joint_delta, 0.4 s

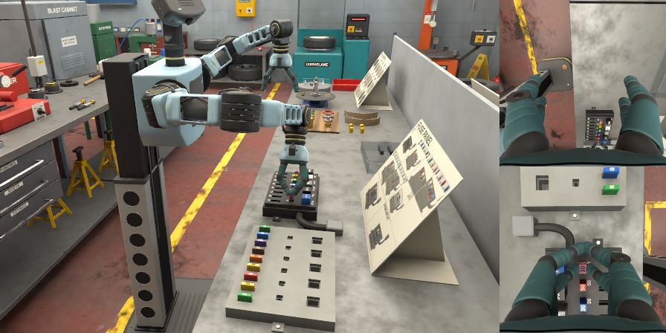R joints 101 39 -111 109 -93 98 74, 426 -220 945, -5 -42 -90, -99 11 1, 0, tips 19 -2 130, 19 6 132, -19 10 130, -19 -11 130. L joints 124 74 -97 116 -70 108 39, 381 310 1129, 0 0 -100, 99 -11 0, 112, tips 19 66 131, 19 -66 131, -19 -66 131, -19 66 131. Torso joints 705. Base. Camera 396 -1248 1473, -8 91 -40, 100 8 -1

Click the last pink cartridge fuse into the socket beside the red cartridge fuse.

R498500499500498498500500t500526482i500459465m500463472r500537472 B500500500
